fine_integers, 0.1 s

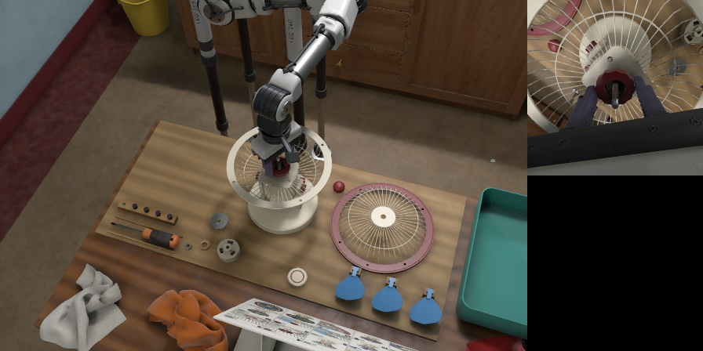R 618 295 191, 0 0 -100, 86 -50 0, 53. Base. Camera 1325 622 1297, -50 -26 -83, -35 93 -8
61824,29458,19074,-27212,-15666,8,5270,0,0,0

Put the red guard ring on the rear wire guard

61894,29449,18846,-27212,-15664,-1,4272,1,11,1
